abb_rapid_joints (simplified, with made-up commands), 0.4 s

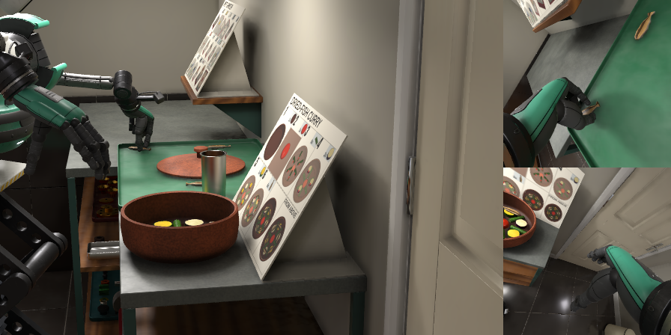R joints 73 128 -52 136 103 -55 17, 340 -400 248, 1 0 -100, 100 0 1, 96, tips 15 -12 123, 21 106 124, 4 106 125, -13 107 122, -28 104 102. L joints 117 133 -119 115 36 -71 69, 215 659 20, -7 2 -100, -24 -97 0, 9, tips 15 -30 125, 15 -64 126, 6 -43 74, -10 -41 66, -22 -39 60. Torso joints 240. Base. Camera 736 -1566 582, -9 96 -27, 100 9 0
T_ROB_R: MoveAbsJ [72.7,127.8,-51.6,136.1,103.2,-55.3,16.8], v10, fine, tool0;
T_ROB_R: g_MoveTo 96.0;
T_ROB_R: Set_thumb [15.0,-12.1,123.1];
T_ROB_R: Set_index [21.1,105.7,124.2];
T_ROB_R: Set_middle [4.0,106.3,125.3];
T_ROB_R: Set_ring [-12.5,106.7,121.6];
T_ROB_R: Set_little [-28.1,104.4,102.2];
T_ROB_L: MoveAbsJ [116.9,133.3,-118.6,114.7,35.8,-70.9,69.1], v10, fine, tool0;
T_ROB_L: g_MoveTo 8.6;
T_ROB_L: Set_thumb [14.7,-29.9,124.8];
T_ROB_L: Set_index [15.1,-63.6,125.9];
T_ROB_L: Set_middle [6.3,-43.5,74.3];
T_ROB_L: Set_ring [-10.1,-40.7,65.6];
T_ROB_L: Set_little [-21.6,-38.9,59.5];
Set_torso [239.7];
Set_base [0.0,0.0,0.0];

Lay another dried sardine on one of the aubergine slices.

T_ROB_R: MoveAbsJ [72.6,127.7,-51.6,136.2,103.0,-55.2,17.0], v10, fine, tool0;
T_ROB_R: Set_thumb [14.9,-12.0,123.1];
T_ROB_R: Set_index [21.1,105.6,124.3];
T_ROB_R: Set_ring [-12.6,106.7,121.6];
T_ROB_L: MoveAbsJ [117.0,133.3,-119.1,114.4,35.7,-70.6,69.2], v10, fine, tool0;
T_ROB_L: g_MoveTo 0.0;
T_ROB_L: Set_thumb [14.9,-36.3,123.5];
T_ROB_L: Set_index [16.1,-55.3,124.3];
T_ROB_L: Set_middle [6.6,-43.9,73.6];
T_ROB_L: Set_ring [-10.1,-40.7,65.7];
T_ROB_L: Set_little [-20.9,-38.9,59.0];
Set_base [0.0,-0.1,0.0];
